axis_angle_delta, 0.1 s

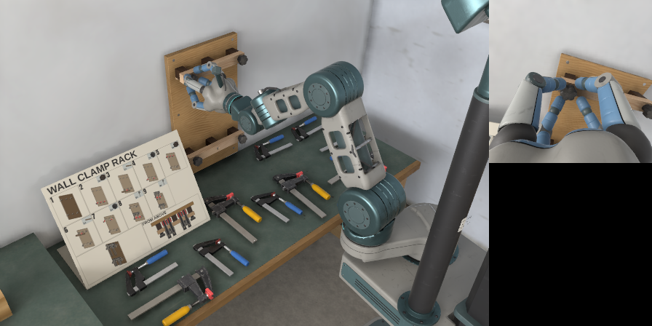R 742 237 418, 99 11 1, 10 -87 -48, 35, tips 0 -24 157, 25 0 158, 0 30 157, -29 0 158. Base. Camera -404 855 1119, 65 -45 -61, -56 -83 0

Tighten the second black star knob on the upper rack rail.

position: 0.0 0.0 -0.3; rotation: -0.99 -0.10 0.00 26.3; gripper: 4.0; thumb: 0.0 -0.5 0.1; index: 0.4 0.0 0.0; middle: 0.0 -0.1 0.0; ring: -0.2 0.0 -0.1
base: 0.0 0.0 0.0
